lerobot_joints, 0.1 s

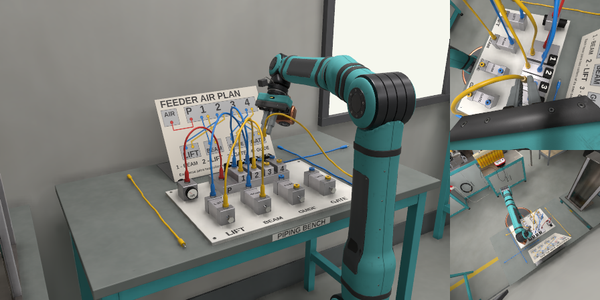R joints 2 -4 100 27 106 50, 534 80 186, -36 44 -82, 76 65 2, 11. Camera -724 596 623, 90 -27 -35, -29 -96 -3
{"j1.pos": 2.0, "j2.pos": -4.1, "j3.pos": 100.4, "j4.pos": 26.6, "j5.pos": 106.5, "j6.pos": 49.6, "grip.pos": 10}

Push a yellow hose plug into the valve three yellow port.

{"j1.pos": 1.7, "j2.pos": -5.6, "j3.pos": 102.0, "j4.pos": 26.3, "j5.pos": 107.5, "j6.pos": 50.7, "grip.pos": 0}
